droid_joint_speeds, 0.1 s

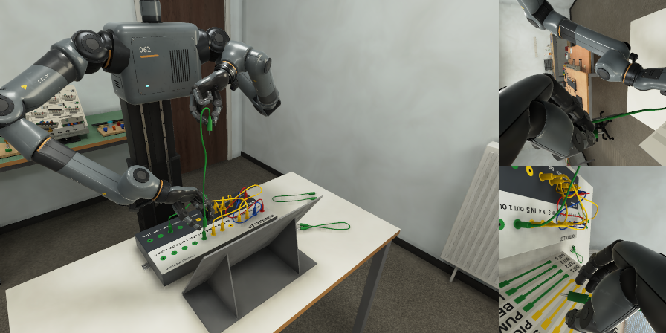R joints 31 66 -80 104 -18 10 1, 475 -98 210, 69 28 -67, -41 91 -4, 35, tips 17 21 124, 26 73 125, 6 73 124, -13 40 67. L joints 32 31 -23 120 -112 71 104, 459 -51 504, 67 -32 -67, 43 90 0, 0, tips 18 -37 123, 24 -50 123, 6 -58 126, -14 -43 57. Torso joints 898. Base. Camera 1104 -448 763, -68 57 -46, 63 77 2

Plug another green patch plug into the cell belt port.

[0.00, 0.00, 0.00, 0.00, 0.00, 0.00, 0.00, 0.70, -0.001, 0.061, -0.012, 0.002, -0.053, 0.000, 0.000, -0.054, 0.001, 0.000, 0.000, 0.000, 0.00, 0.00, 0.00, 0.00, 0.00, 0.00, 0.00, 1.00, 0.000, 0.000, 0.000, 0.000, 0.000, 0.000, 0.000, 0.000, 0.000, 0.000, 0.000, 0.000, 0.000, 0.000, 0.000, 0.00]
